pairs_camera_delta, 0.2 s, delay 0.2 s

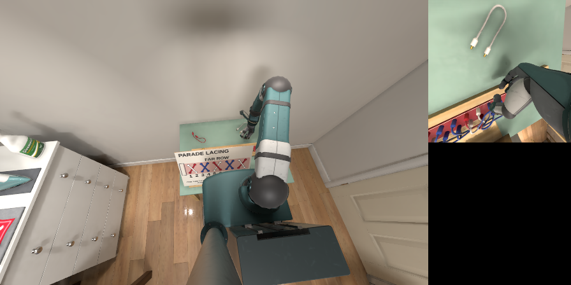R 205 -26 1025, -56 78 29, 63 17 76, 8, tips 18 31 106, 18 63 108, 7 44 74. Base. Head -6 63. Camera 965, 0 -45 -89

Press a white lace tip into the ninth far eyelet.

position x=+11 y=-29 z=+26 rotation rx=+22.5 ry=-12.0 rz=-23.7 grip=-1 thumb thumb_x=+0 thumb_y=-1 thumb_z=+0 index index_x=+0 index_y=+0 index_z=+0 middle middle_x=+0 middle_y=+0 middle_z=+0 | base forward=+0 left=+0 turn_left=+0.0
